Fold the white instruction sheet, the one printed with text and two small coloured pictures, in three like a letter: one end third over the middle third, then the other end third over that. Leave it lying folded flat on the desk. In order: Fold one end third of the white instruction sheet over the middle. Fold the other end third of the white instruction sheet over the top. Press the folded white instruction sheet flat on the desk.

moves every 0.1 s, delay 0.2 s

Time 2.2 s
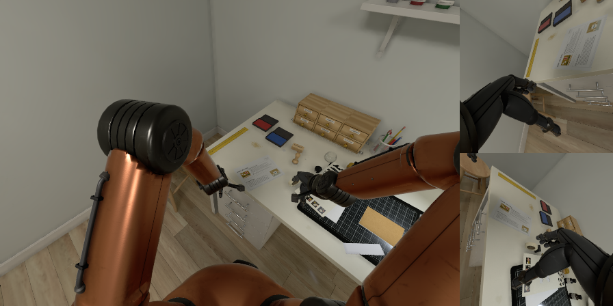C548 R560644337500600499498501600081t513490603i518589604m503590605r489590602e572530277 L491657354501600501501501400081t513510603i518411604m503411605r489410602e471543300

hold
Rm500499500
Ri498500500m500484499r500491501
Ri496500500m500463488r500464495
Ri496500500m501453468r502446473
Ri497500500m502464463r502456456
Rm502483472r502479460
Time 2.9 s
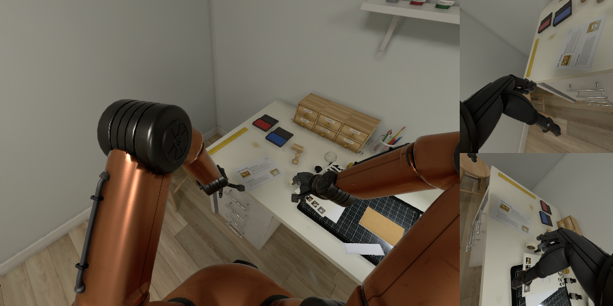C548 R560644337500600499498501600074t513490603i515589604m503563600r489566602e572530277 L491657354501600501501501400081t513510603i518411604m503411605r489410602e471543300

hold
Rm500498494
Rt500501500i500499500m500500496r500500497 Lt500499500i500501500m500501500r500501500
R494502510500506500500t500512501i500489501 L497496507500506500500t500496501i500505501m500505500r500505500
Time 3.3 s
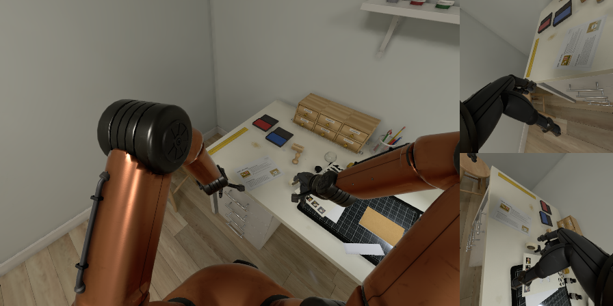C548 R560644337500600499498501600061t513490603i513589604m505537566r491533558e572530277 L491657354501600501501501400081t513510603i518411604m503411605r489410602e471543300

R486505526500516500500t500514501i500486501 L493491519500516500500i500506501
R479506536500523500500t500514501i500485501 L488488528500523499500t500496501m500505500r500505500
R477507539500525499500t500512500i500487500 L486487530500525499500t500489502i500505501m500501500
R479507538501524499500t500506500i500494500 L487486529500524500500t500497501i500501500
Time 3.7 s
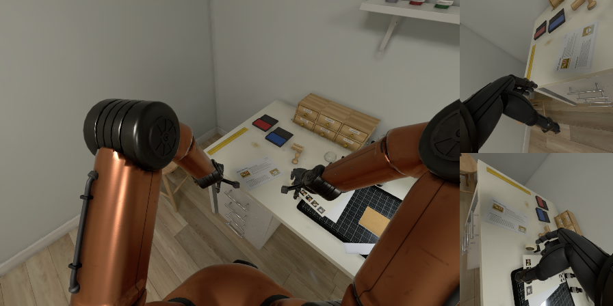C548 R556645345499600499513501599043t513501604i513577605m505537562r491534556e567531282 L490655359500600501486501401079t513507604i518416605m503415605r489415602e466543301

R480507537501524499500t501520498i501481498m500500498r500501498 L489486528500524500500t500500499i500499500m500501500
R481507535500523500500t500504500i500497500m500499500r501500500 L489487527500523500500t500503499
R481505533501521500500i500497500m500500501e452520517 L489488525500520500500t500502499
R483504530502519499500i499506501m500500501r500500501e483520517 L491489522500518499500
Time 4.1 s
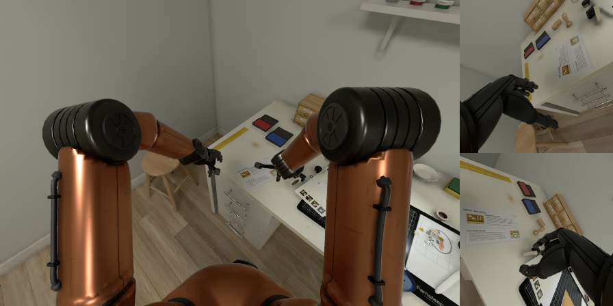C548 R547648361501600500548500588021t513516604i513561605m505537562r491534555e542536296 L484649372500600500451500413073t513503605i518418606m503416605r490416602e448546304

R484505532501521500500 L492488524500521499500
R482507536500524500500 L490487527500523500500
R478508538500525500500 L487487530500524500500
R479507536500523500500 L488488528500523500500
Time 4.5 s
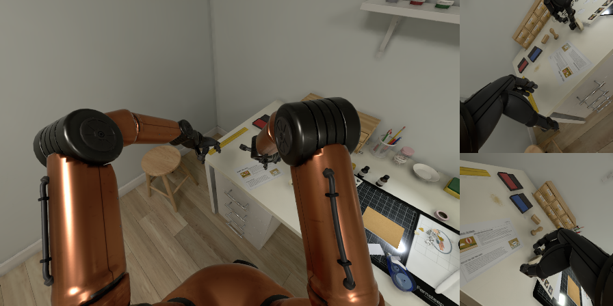C548 R540650376501600501572498569025t513513605i513565606m505537563r492534555e530545305 L480644383500600500427500432075t513504604i518417606m503417605r490416602e436554308

R487504523500515500500 L492492517500515500500
hold
L500498499
R500498499
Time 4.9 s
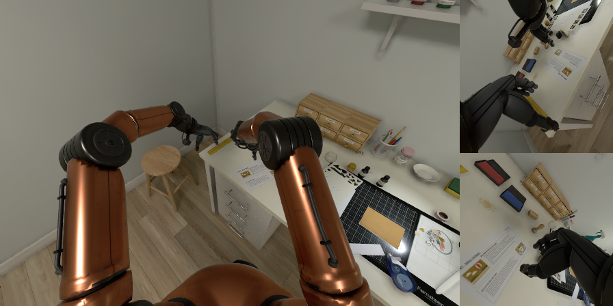C548 R533653387502600500588498547026t513513605i513565606m505537562r492534555e527561314 L476640392500600500411500454075t513504604i518417606m503417605r490416602e434567313

hold
hold
R500501500 L501501500
R500506500e499506500 L501506500e503506501
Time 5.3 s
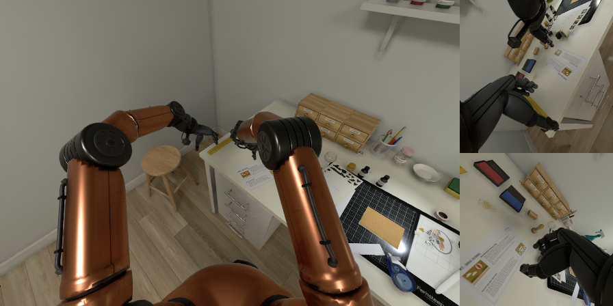C548 R533653388502600500588498547026t513513605i513565606m505537562r492534555e527561314 L476640392500600500411500454075t513504604i518417606m503417605r490416602e434567314

R500514500e499514500 L500514500e503514500
R500522500e500521500 L500522500e501521500
R500526500e500524501 L500526499e500524501
R500524500e499523501 L500524499e500523501
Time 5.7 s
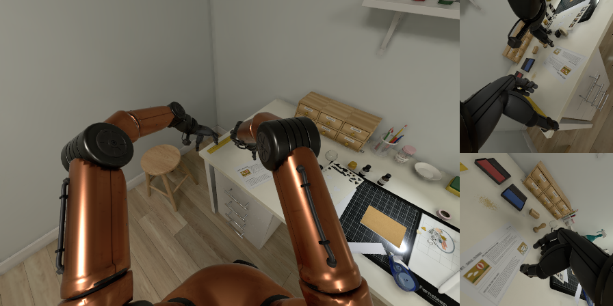C548 R533654388502600500588498548026t513513605i513565606m505537562r492534555e526560315 L476640392500600500412500453075t513504604i518417606m503417605r490416602e434566314

R501522499e500521500 L500522500e500522500
R500521499e500520500 L500520500e500522500
R500520500e500520500 L500520499e500521500
R500519500e500520500 L500519499e500520500
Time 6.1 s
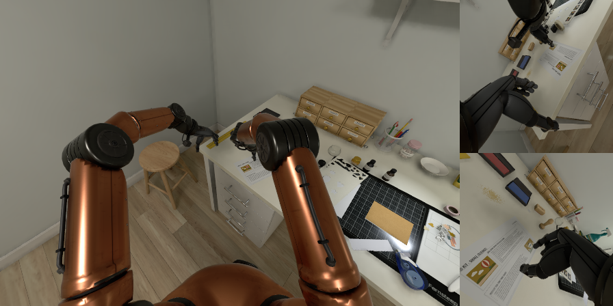C548 R533655388502600500588498548026t513513605i513565606m505537562r492534555e526561315 L476641392500600500412500453075t513504604i518417606m503417605r490416602e434567315

R500519500e500519499 L500519500e500520500
R500515500e501516498 L500514500e500518499
R500507500e501510498 L500508500e501512499
R500501499
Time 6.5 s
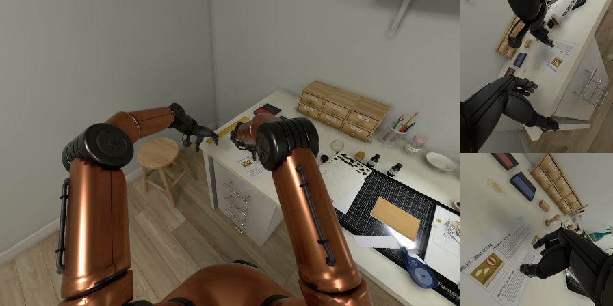C548 R533655388502600500588498548026t513513605i513565606m505537562r492534555e526561315 L476641392500600500412500453075t513504604i518417606m503417605r490416602e434567314

hold
L500500499
hold
hold
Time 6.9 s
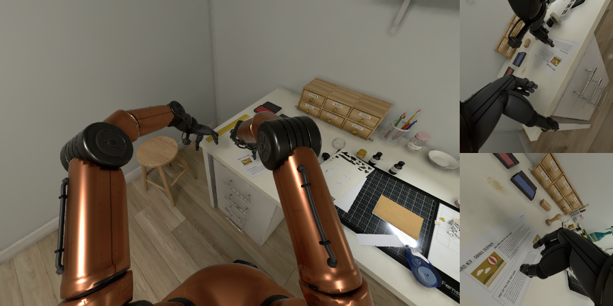C548 R533653388502600500588498548026t513513605i513565606m505537562r492534555e526561314 L476639392500600500412500453075t513504604i518417606m503417605r490416602e434567314

R502510499500500502500
R504523497499500503500
R504526497
R502519498
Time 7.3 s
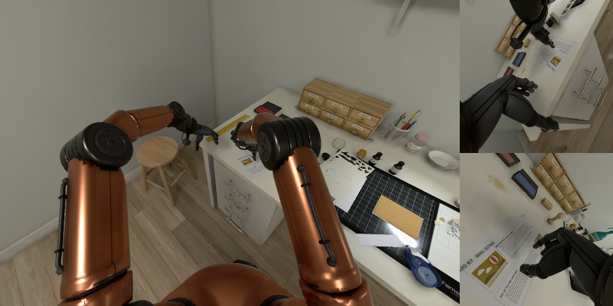C548 R533656387500600500588500547026t513513605i513565606m505537562r492534555e527562315 L476640392500600500412500453075t513504604i518417606m503417605r490416602e434567314

R500512499500500501500
R500509500
R500507499
R500507499
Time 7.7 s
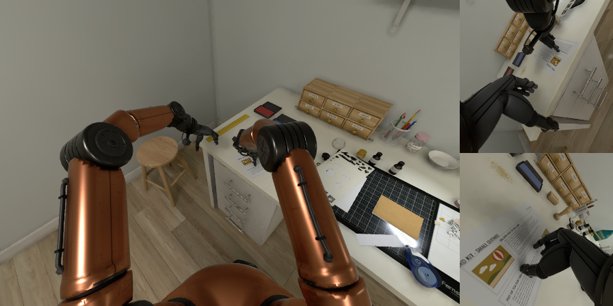C548 R534663387499600500588501548026t513513605i512565606m505537562r492534555e527566317 L476640392500600500412500453075t513504604i518417606m503417605r490416602e434567314

Ri501502500
hold
hold
R499505496499497501500 L510503501499501500500
R498504491499493501500 L523508500499503500500
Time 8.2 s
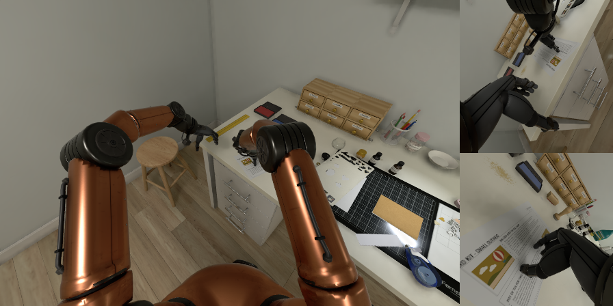C547 R534663387499600500588500547026t513513604i512565605m505537562r492534555e527567318 L476640392500600500412500453075t513504604i518417606m503417605r490416602e434567315

R498503487499489500500 L531510499500504501500
R498503483499486500500t499500500i500500501 L532510499500504501500
R499503482499484501500t500505500i500495500m500500499r500500499e494484490 L531510499500504500500
R499503480499483501500m500500497r500500498 L531511498500504500500
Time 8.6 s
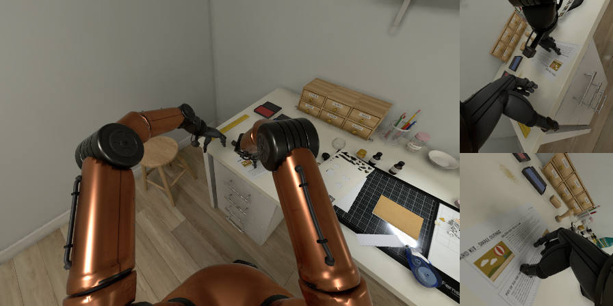C548 R534663384500600500583500556027t513513605i513568605m505537562r492534555e526563315 L484642392499600500410499457075t513504604i518417606m503417605r490416602e439569316

R499503479499482500500r500500497 L531511499500504501500
R499503479499481500500i500494500m500500497 L532510499500504501500
R499503480499482500500m500500498r500500498 L532511498500504501500
R500503480499484500500e493492492 L531511499500504501500
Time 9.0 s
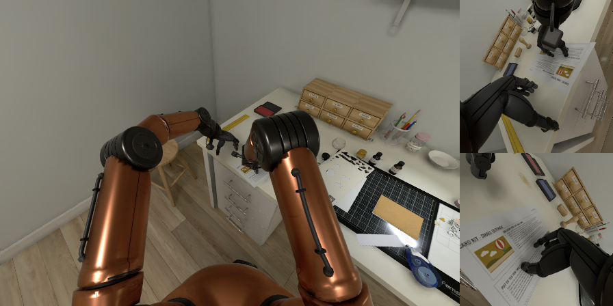C548 R533663376500600500564500577022t514517605i513567605m505537560r492534553e523556311 L499648391498600499407498463075t513504604i518417606m503417605r490416602e447573319

R500504482499486500500e513491498 L531511499500504501500
R500504485499488501500t499500500i500497500 L532510499500504500500
R499503490499492501500m500500501r500500501 L523507499500503500500
Rt499499500 L509503500
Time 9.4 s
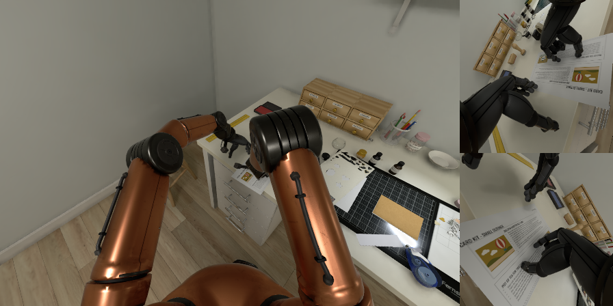C548 R533663369500600500545500589022t514518604i513567606m505537558r492534552e521551307 L513652390497600499405497469075t513504604i518417606m503417605r490416602e457579321

Rm500500502r500500502
L499500500500500500500
hold
Rm500500501 L500507502500504500500
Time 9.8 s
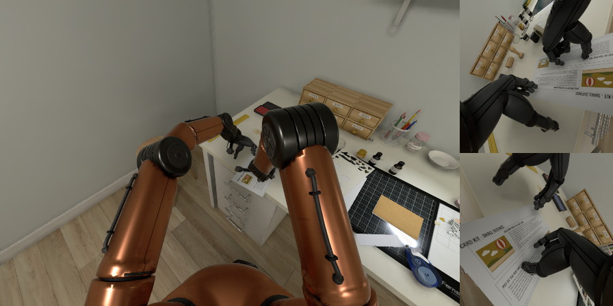C548 R533663367500600500541500591022t513518604i512567605m505537560r492534553e526550307 L517654390497600499405497470075t513504604i518417606m503417605r490416602e462582322

L501516505500510500500
Rt500499500 L501519504500509500500
L500516501500504500500
R500503498 L499509500500501500500
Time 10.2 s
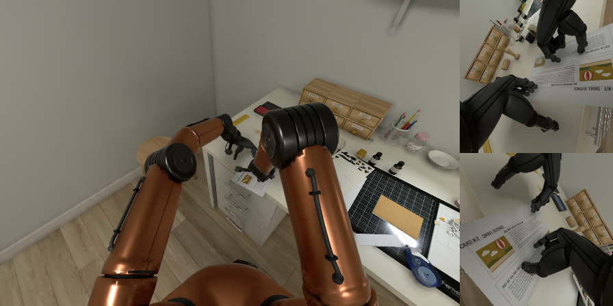C548 R533663367500600500541500591022t513517604i512567605m505537561r492534554e526550307 L517658391496600499402496479075t513504604i518417606m503417605r490416602e464588323

Ri500498500r500500501 L500504500
hold
hold
L500503500
L500504500
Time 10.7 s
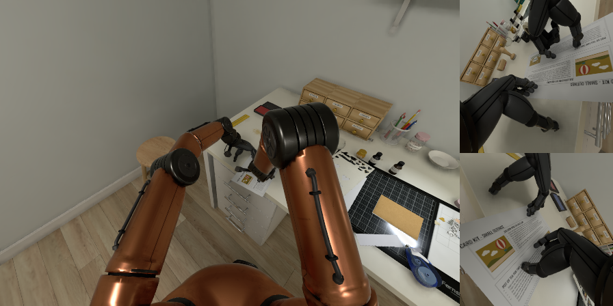C548 R533663367500600500541500591022t513517604i512567605m505537561r492534555e526550307 L517661392497600500402497481075t513504604i518417606m504417605r490416602e465594323

L500504500
Lm499499501
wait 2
R500495499t500498500
R499487497501501500500t500495500i501500500m500500501
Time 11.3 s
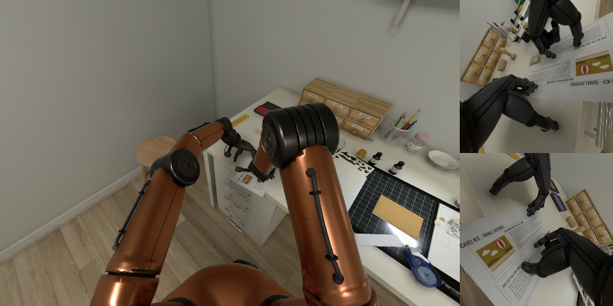C547 R533663367500600500541500591023t513517604i512568605m505537561r492534555e526550307 L517661392497600500402497481075t513504604i518417606m504418605r490416602e465594323

R493483491510504499500t500493500i500503500r500500501
R486484484520507499500t500493500i500505500m500500501 Lm499498501
R482485481526508499500t500495500m500500501
R480487481527507499500t500499500i500499500 Lm498498501
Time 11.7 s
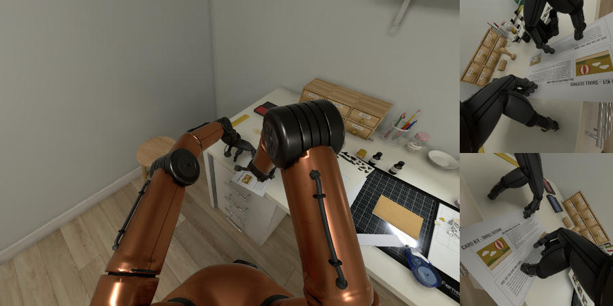C548 R532659365500600505543495590026t513513604i513567605m505537562r492534555e527546305 L517661392498600500402498481075t513504604i518417606m504418605r490416602e465594323

R482497478524503500500t500501500
R484508476520498501500t500504500i500496500 Lm498498501
R486513476518496501500t500505500m500500499r500500499
R487515478516495500500t500503500i500498500m499500500r500499500 Lm499498500
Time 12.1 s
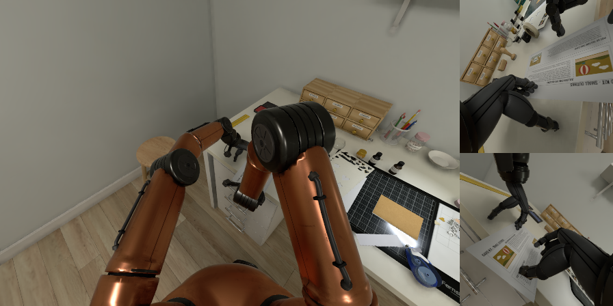C547 R524654358503591541550463578031t513510604i512569606m505536562r492534556e521548304 L518661392498600500402498481075t513504604i518417606m503417605r490416602e465594323

R493520488512497499500t500504500i500496500m500500499r500500499
R500524501508499498500t500499500i500499500m500500501r500500501
R507517510504500498500t500499500
R510506514
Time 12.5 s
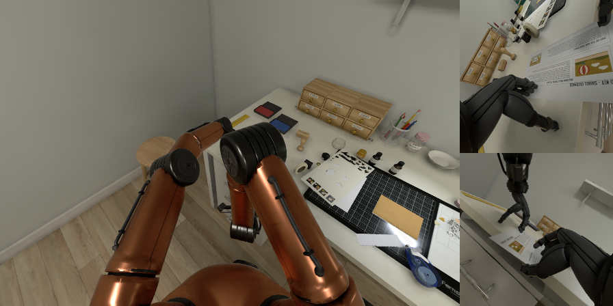C547 R519660350500579561546446570025t513514604i513566606m505536562r492534555e508563309 L517661392498600500402498481075t513504604i518417606m503417605r490416602e465594323

R510501516 L500504499
R510500515
R507500509 Lm500498501
hold
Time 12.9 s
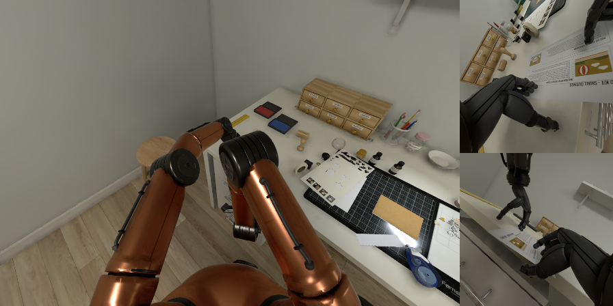C548 R522665355501577564545443568026t513513604i512565606m505536563r492534556e509570312 L517661392498600500402498481075t513504604i518417606m503417605r490416602e465594323

hold
hold
R499499499t500503500i500497500m500500499r500500499
R499498499t500505499i500495499m500500498r500500498
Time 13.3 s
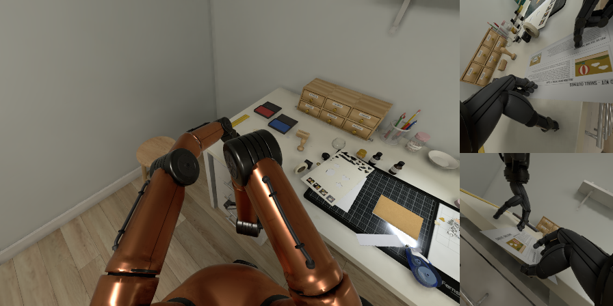C548 R524665358501577564545443569026t513513604i512565606m505536563r492534556e510569313 L517661392498600500402498481075t513504604i518417606m503417605r490416602e465594323

R499498499t500501500i500498500m500500499r500500499
R499498498t500504500i500495500m500500499r500500499
R498498498499500501500m500500501r500500501
R498498499t500504500i500495500
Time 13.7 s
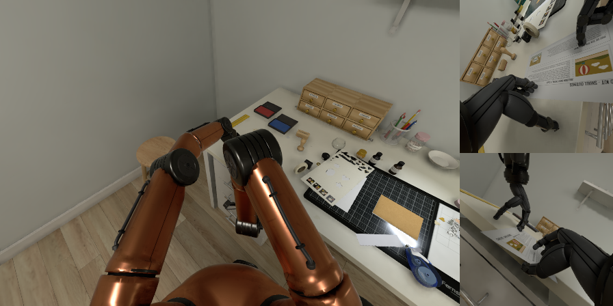C548 R524664357501577564545443569021t513516604i513562605m505536561r492534555e510569313 L517661392498600500402498481075t513504604i518417606m503417605r490416602e465594323

R499498499t500504500i500496500
R499498498t500504500i500495500
R499498498t500504500i500495500
R499498498499500500500t500504500i501494500
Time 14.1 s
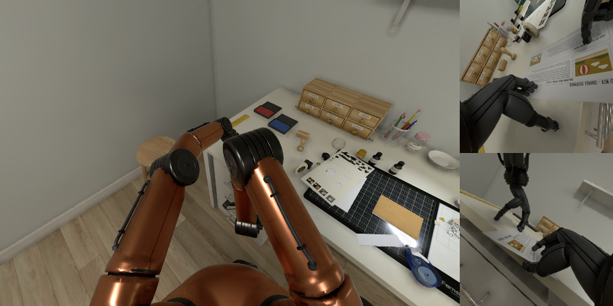C548 R523663356501578563546444569014t513520604i513557605m505536562r492534555e510567312 L517661392498600500402498481075t513504604i518417606m503417605r490416602e465594323

R499498499t500504500
R499498499499500501500t500504500i501495500
R499498498t500504500i500497500 Lm500499501
R499498498t500504500i500494500
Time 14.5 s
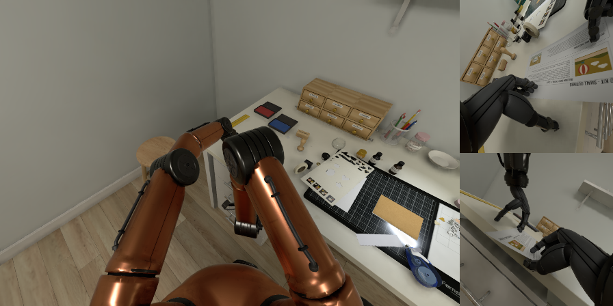C548 R522662355500578562546444569007t513524604i514551606m505536562r492534555e510566312 L517661392498600500402498481075t513504604i518417606m503417605r490416602e465594323

R499498499t499504500i500494500
R500498499498500501500t500504500i501494499
R502494502493500505500t500504500i501493498
R504490505488500508500t500505500i501494498
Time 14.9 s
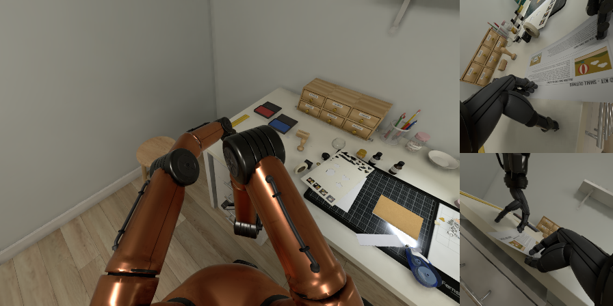C548 R522661355500578562546445570000t513528604i513546606m505536562r492534555e510565311 L517661392498600500402498481075t513504604i518417606m503417605r490416602e465594323

R505488507485500510500t500505500i500497499 Lm500499500
R505488507484500510500t500506500
R506489509484500510500t500507499
R506490510484499510500t500508499
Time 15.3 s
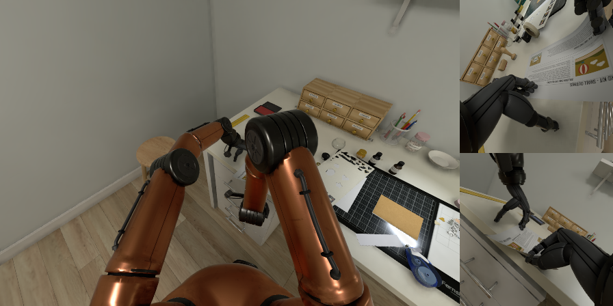C548 R523658356490588547552465578000t512531605i514543605m505536562r492534555e520554308 L517661392498600500402498481075t513504604i518417606m504417605r490416602e465594323

R507490511484499510500i500497499
R508491511484500510500t501508497i501495498m500500499r500500499
R508493512484500510500i501494498m500500498r500500498
R508495512484500511500m500500497 Lm499499501
